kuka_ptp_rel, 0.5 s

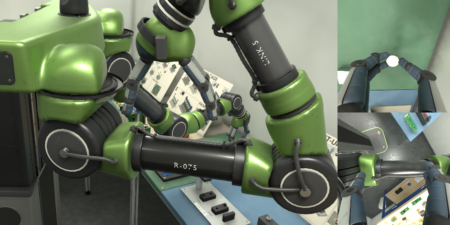R joints 16 85 132 -1 108 -8, 234 -245 1433, 11 8 -99, 98 -19 9, 126, tips 0 -73 147, 12 74 147, -12 74 147. L joints 38 39 62 8 -57 163, 636 647 900, 4 9 -99, 91 41 7, 19, tips 0 18 145, 12 -18 146, -12 -18 146. Torso joints 619. Base. Camera 193 -786 1661, 7 91 -40, 100 -5 6

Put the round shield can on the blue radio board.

R: PTP_REL {A1 -0.10, A2 -0.11, A3 -0.06, A4 -0.05, A5 0.13, A6 0.07}
L: PTP_REL {A1 -0.07, A2 -20.91, A3 32.33, A4 -4.88, A5 -3.16, A6 -1.52}
L: GRIP(4.6)
